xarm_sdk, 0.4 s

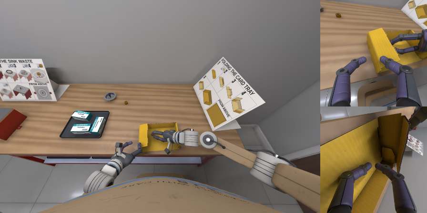R 356 35 26, 30 77 -56, 19 53 83, 6, tips 0 -12 146, 0 11 146. L 290 133 74, 77 -27 -58, -20 -96 19, 32, tips 0 23 145, 0 -25 146. Base. Head 0 52. Camera 85 1 649, 62 0 -78, 0 -100 0
right.set_servo_cartesian([356.3, 35.2, 26.1, 124.1, 0.6, 158.9])
right.set_gripper_position(43)
right.move_thumb(0.0, -12.2, 146.3)
right.move_index(0.0, 10.7, 146.3)
left.set_servo_cartesian([290.0, 132.9, 74.0, 161.9, -52.5, 2.9])
left.set_gripper_position(217)
left.move_thumb(0.0, 23.4, 145.2)
left.move_index(0.0, -25.4, 146.4)
base.move(0.0, 0.0, 0.0)
head.move(0.0, 51.6)

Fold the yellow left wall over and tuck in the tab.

right.set_servo_cartesian([354.5, 33.7, 15.1, 122.1, 0.2, 159.1])
right.set_gripper_position(98)
right.move_thumb(0.0, -20.1, 147.6)
right.move_index(0.0, 11.1, 146.4)
left.set_servo_cartesian([286.8, 107.7, 47.7, 157.1, -50.5, 16.1])
left.set_gripper_position(257)
left.move_thumb(0.0, 29.7, 146.6)
left.move_index(0.0, -24.7, 146.5)
